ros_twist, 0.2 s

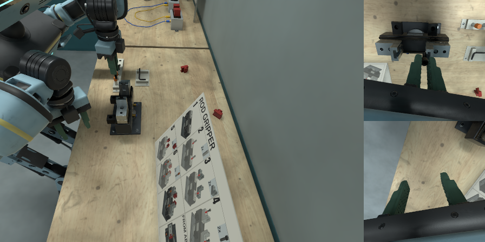R 369 -249 194, -1 2 -100, 72 69 1, 56. L 426 0 230, 0 0 -100, 6 100 0, 11. Base. Camera 644 -619 694, 5 65 -75, 100 3 9

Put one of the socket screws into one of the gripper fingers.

right_twist: {linear: {x: -0.029, y: -0.101, z: -0.159}, angular: {x: -0.05, y: 0.01, z: 0.37}}
right_gripper: {position: 0.056}
left_twist: {linear: {x: 0.072, y: -0.255, z: -0.022}, angular: {x: 0.01, y: 0.00, z: -0.15}}
left_gripper: {position: 0.000}
cmd_vel: {linear: {x: 0.000, y: 0.000}, angular: {z: 0.00}}
